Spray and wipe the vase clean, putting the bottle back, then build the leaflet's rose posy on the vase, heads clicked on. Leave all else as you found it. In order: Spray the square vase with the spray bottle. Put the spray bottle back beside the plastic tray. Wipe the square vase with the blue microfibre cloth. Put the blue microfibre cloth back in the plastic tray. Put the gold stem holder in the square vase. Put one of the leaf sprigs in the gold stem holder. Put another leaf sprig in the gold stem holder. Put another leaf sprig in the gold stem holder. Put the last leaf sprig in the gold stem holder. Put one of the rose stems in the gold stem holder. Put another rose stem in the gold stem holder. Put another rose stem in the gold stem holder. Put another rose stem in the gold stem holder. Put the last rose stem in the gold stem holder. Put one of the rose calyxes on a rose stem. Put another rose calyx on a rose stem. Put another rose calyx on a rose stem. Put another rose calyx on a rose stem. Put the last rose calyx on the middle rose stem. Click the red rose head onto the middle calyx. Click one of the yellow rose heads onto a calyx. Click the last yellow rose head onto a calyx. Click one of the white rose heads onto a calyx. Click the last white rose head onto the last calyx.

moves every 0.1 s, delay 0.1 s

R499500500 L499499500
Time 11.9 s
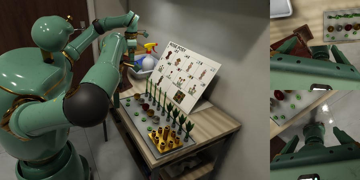C532 R482598395501600500512500401110e474552323 L495594480499600500512500401110e444557528

R501506492500501500500 L500497500500502497500
R505517479500503500500 L501493500501504493500
R508527467500504500500 L502489499501506490500
R509533460500505500500 L503487499501508487500
R509535458500506500500 L503488500500510485500
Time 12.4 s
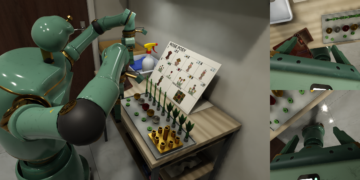C532 R484606385501600500507500400110e473557316 L495591480510599501505500400110e443557529

R510536458500507500500 L503488500499510484500
R510536457499508500500 L503488500499510484500
R510536457499508500500 L503488499499509485500
R510536457499508500500 L503488498498509485500
R510536458500508499500 L503488498498510485500
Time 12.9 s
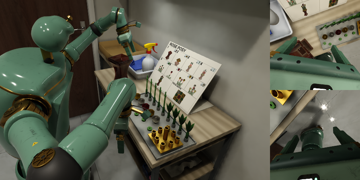C532 R490626362500600500494500400110e464571297 L497585480538593495487500401110e438562535

R511536458500508499500 L502488498497510485500
R511536457499508499500 L502487498496510485500
R511536457499508500500 L502487498496508487500
R511535457499509500500 L502489499497506489500
R511536457499509499500 L501492499498504493500
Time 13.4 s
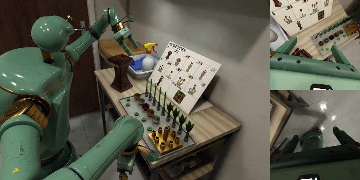C532 R496646340500600500479500402110e451583285 L499578479558579482471500404110e433570541

R511536457499508499500 L500496500499502497500
R511536457500508499500 L499499500
R512535457500508499500
R512536457499508499500
R511536457499507500500
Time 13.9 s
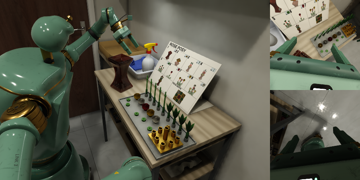C532 R502665317500600500465500406110e442590280 L499577479561577480468500405110e431571542

R511536457500507499500
R512535457500507499500e507505503
R511533460499506499500e512504505
R511527466499505499500
R507518476
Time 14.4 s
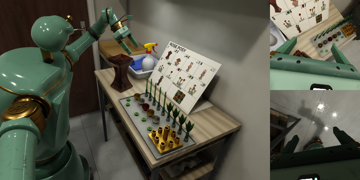C532 R507684295499600499454499411110e444594281 L499577479561577480468500405110e431571542

R504507489
hold
R501499501
hold
R500497501 L499497500
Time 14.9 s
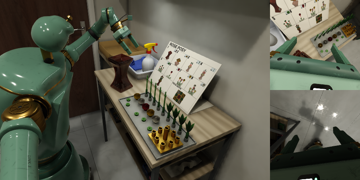C532 R509687291500600499453499412110e447595282 L499577479561577480468500405110e431571542

R500491501500500499500e496497500 L498491500e499495499
R500484500e494492500 L497484500500500499500e497488498
R499478499e495487501 L496477499e495481497
R500474500e494485501 L498474500e496478496
R500473500e495483501 L500474500e496476496
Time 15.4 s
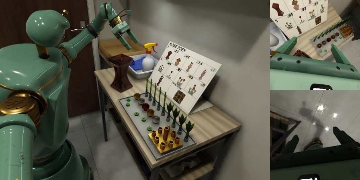C532 R509680291501600499453500412110e445592282 L498569479562576480468500405110e430567541

R499479500e497484502 L499479500e496480497
R500481500e497485502 L499480500e496482497
R500483500e498486502 L500482500e496484498
R499484500e498487502 L499484500e496485498
R500483500e498486502 L499484500e497484499
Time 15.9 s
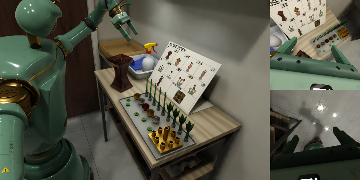C532 R509669291501600499453500412110e443584283 L498559479561576480468500405110e429556539

R500484500e498486503 L499484500e497485498
R500483500e498485503 L500482500e496483498
R499482500e498485503 L500482500e496482498
R499480500e498484503 L500481500e496481497
R500481500e498483503 L500481500e496481497
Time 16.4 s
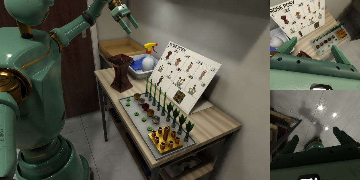C532 R509660291501600499453500412110e442577285 L498550479561576480468500405110e427547538

R500483500e499485503 L500483500e497483498
R500485500e499487503 L500485500e497485498
R500484500e498487503 L501484500e498484498
R499486500e499488505 L500486500e497485498
R499491500e500490505 L500491500500500501500e497488499
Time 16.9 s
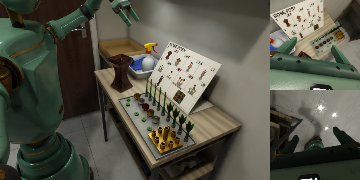C532 R509651291501600499453500412110e441569286 L499541479561576480468500405110e425538537

Re501496503 L501498501
hold
hold
R500498500
hold
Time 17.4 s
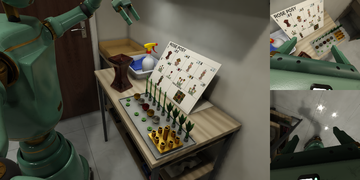C532 R509650291501600499453500412110e442567288 L499540479561577480468500405110e425535536

B500501500
B499505498
L499499500 B498512496
B497519494
B495526492
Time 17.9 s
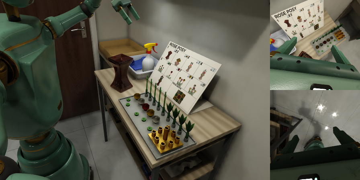C532 R507650293501600500452500412110e440566289 L499540481561577479468500405110e425535538

B494532489
B494538487
B493544485
B492549484
B491553483
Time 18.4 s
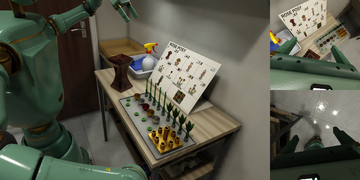C532 R496650306501600499448500415110e430566304 L497540494559577477463500407110e425535554

B490557481
B490558481
B490560480
B490561480
B491561480
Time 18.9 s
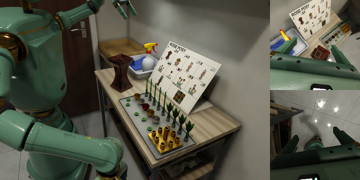C532 R481650328501600499442500418110e415566330 L494540515558577472457500410110e427535579

B491558481
B491557481
B491553483
B491550484
B492545485
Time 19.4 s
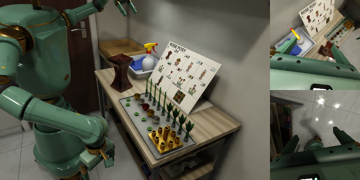C532 R467650350501600499437500422110e402566357 L494540536556577469451500413110e431535604

B493540487
B494534489
B496528491
B497521493
B497514495
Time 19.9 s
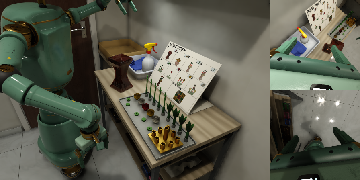C532 R460650364501600499434500425110e394566375 L494540549554577466447500415110e434535621

hold
hold
hold
hold
hold
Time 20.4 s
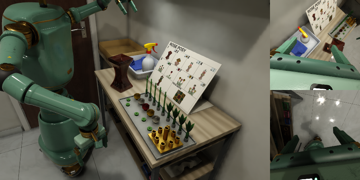C532 R459650366501600499433500426110e392566378 L494540550554577466447500415110e435535624

hold
hold
hold
hold
L504512506499503498500
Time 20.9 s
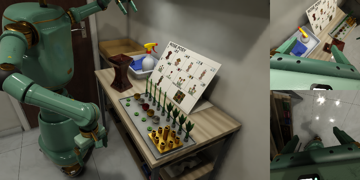C532 R459650366501600499433500426110e392566378 L494540550554577466447500415110e435535624

L510525511497507495500
L516536516495510493500
L518539516493512492494
L520540514492513492500
L521539512492514491500
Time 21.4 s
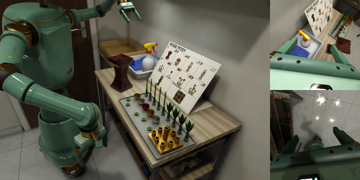C532 R459650366501600499433500426110e392566378 L501555556555568451434500425104e430548631

L522538512492514491500
L522536513491514492500
L522535514490514493500
L522536516490513493500
L522537517490513493500
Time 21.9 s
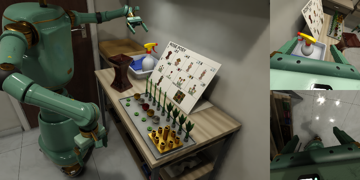C532 R459650366501600499433500426110e392566378 L512575563547551428417499445104e424562635

L521537518491513494500
L519534516492511496500
L516528512494508497500
L510517503497504498500
L506509495
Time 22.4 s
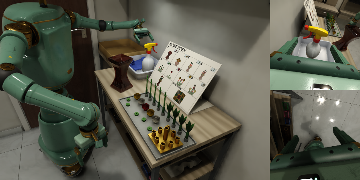C532 R459650366501600499433500426110e392566378 L522592571535536414408499462104e430576627

L502503494
hold
L500499500
hold
L500500498500501500500
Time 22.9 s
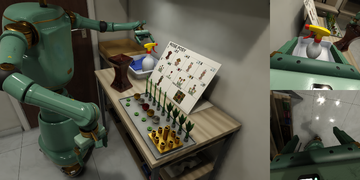C532 R459650366501600499433500426110e392566378 L523594569535536414407500462104e432577624

L503504488500502500500
L508509477500503500500
L510512468500503500500
L511513465500502500500
L511513466
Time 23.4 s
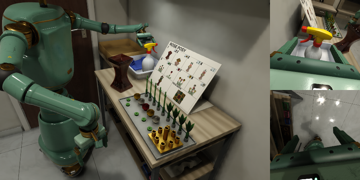C532 R459650366501600499433500426110e392566378 L527598559531536412406500466104e437579618

L510512469
L508510475
L506507482
L503503490
hold
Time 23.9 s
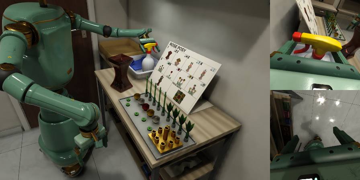C532 R459650366501600499433500426110e392566378 L532603546531536412406500467104e443582607

hold
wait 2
L499500500500501500460
L499500500500501500460
L500499500500500500460
L500499500500500500481
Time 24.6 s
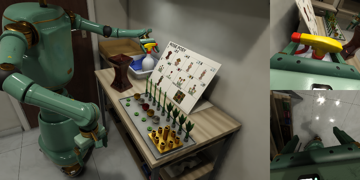C532 R459650366501600499433500426110e392566378 L532604545531536412406500467075e444582606

hold
L499500501500500500500
hold
hold
L500493500
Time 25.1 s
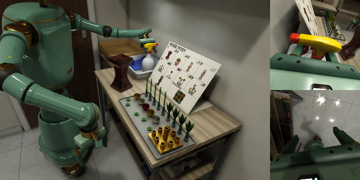C532 R459650366501600499433500426110e392566378 L532603545531536412406500467057e444582606

L500482500
L499471500
L498467500
L499474500
L500487500
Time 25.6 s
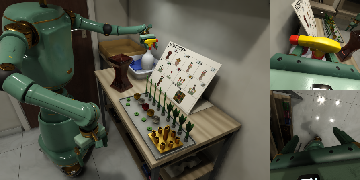C532 R459650366501600499433500426110e392566378 L532594545531536412406500467058e444579608

hold
hold
hold
L499498500
hold
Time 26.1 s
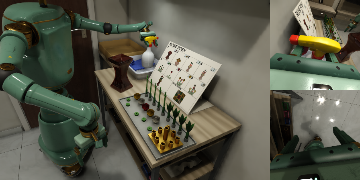C532 R459650366501600499433500426110e392566378 L532591545531536412406500467057e444578609

L498497500
hold
hold
hold
L499482500499499502500
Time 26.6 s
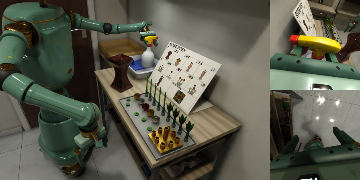C532 R459650366501600499433500426110e392566378 L531591545531536412406500467057e444578609

L497463499499498504500
L494450497498497505500
L490448493497497506500e500475511
L484449488497497507500
L478452483497496508500
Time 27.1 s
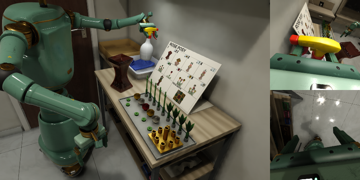C532 R459650366501600499433500426110e392566378 L529573544532535412407492463057e445569612

L472458478496496508500
L467464474496496508500
L463472471496496509500
L461478469495496509500
L459484467495496509500
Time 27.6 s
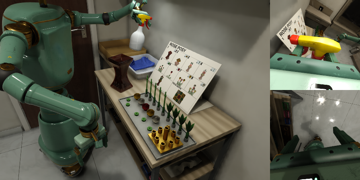C532 R459650366501600499433500426110e392566378 L515553531534535413413476457057e442560619

L458488466495496509500
L458492465495496509500e499485502
L458494465494496509500
L458495465494496510500
L458496464494496510500
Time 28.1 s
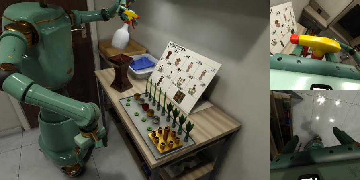C532 R459650366501600499433500426110e392566378 L494548513536532412422459453057e441553621

L459497463494496510500
L459499463494496510500
L460503462494496510500
L462506462494496509500
L464512463493496509500
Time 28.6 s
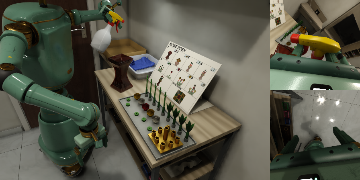C532 R459650366501600499433500426110e392566378 L473547493538529412434442452057e448550611

L466518464493495509500
L471528467493495509500
L476534470493496508500
L482541475493496508500
L486546479494496508500e491553475
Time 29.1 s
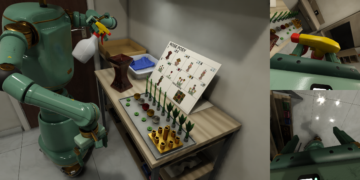C532 R459650366501600499433500426110e392566378 L457560475541525412447428455057e456566589

L490549482494497507500e485552483
L492549484495497506500e480550489
L494551486496498505500e478545493
L495551487497499503500e478538497
L497553488e478533498
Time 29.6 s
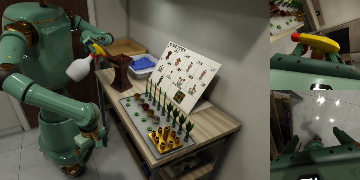C532 R459650366501600499433500426110e392566378 L452585465544521413458419459057e448592579

L498551489e479527498
L498547491e481522498
L498539493e485517498
L499523496e491510499
L499508499e497504500
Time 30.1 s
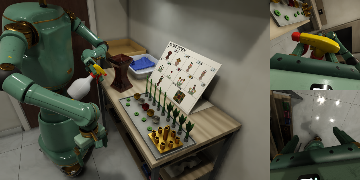C532 R459650366501600499433500426110e392566378 L451611459545520413458419460057e437606578

hold
hold
L500499501499500502500
hold
L499499501499500501490
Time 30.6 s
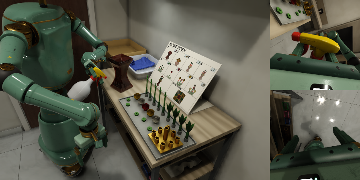C532 R459650366501600499433500426110e392566378 L451613459544520413458418460057e436607578

L499498500499500501490
L500499500500500501490
L500499500500500501490
L499499500499500501490
L499499500499500501490
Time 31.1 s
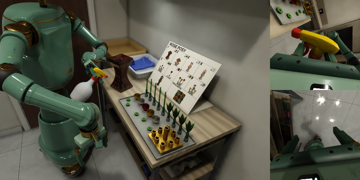C532 R459650366501600499433500426110e392566378 L451613459544521413459418460052e436607578

L499499501500500500505
hold
hold
L500499500
hold
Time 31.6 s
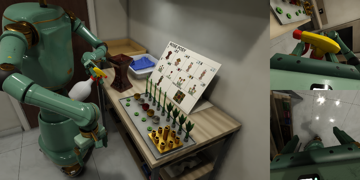C532 R459650366501600499433500426110e392567378 L451613459544520413458419460058e436607578

hold
hold
L499480505502501498500e513485503
L498461510505503495500e525470505
L497449514508505492500e531458506
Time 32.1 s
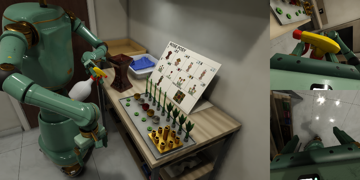C532 R459650366501600499433500426110e392566378 L451611459544521413457420459058e438605578

L497446515510507490500e532451506
L498444516510507488500e531443507
L498444516510507488500e526437509
L499444517510508487500e520431513
L500445518510508486500e513428517
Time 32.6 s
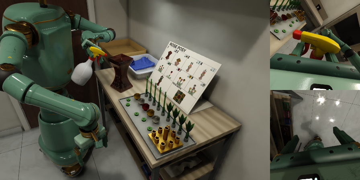C532 R459650366501600499433500426110e392566378 L450583467540528412437438452058e454579582

L503447521510508485500
L506447522510508485500
L510448525510508485500
L514452529509507485500
L520458533508507485500
